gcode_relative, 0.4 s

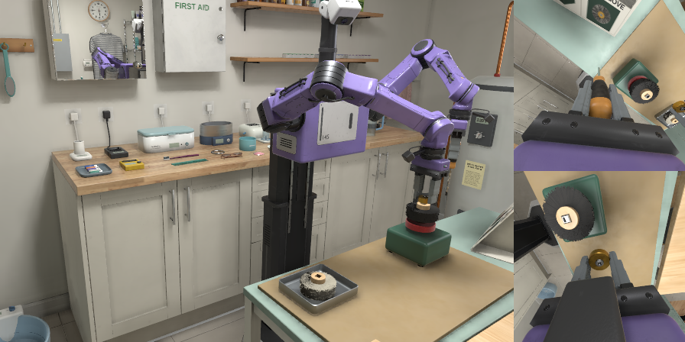R 499 -3 243, -1 0 -100, 100 -3 -1, 38. L 422 266 322, 0 0 -100, 48 -88 0, 30. Base. Camera 1137 -1088 657, -77 56 -29, 58 81 2

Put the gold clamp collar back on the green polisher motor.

T1 G91 G1 X-27.8 Y43.3 Z-9.8 A0.0 B0.0 C0.0 S27.5
T2 G91 G1 X0.0 Y0.0 Z0.0 A0.0 B0.0 C0.0 S21.2
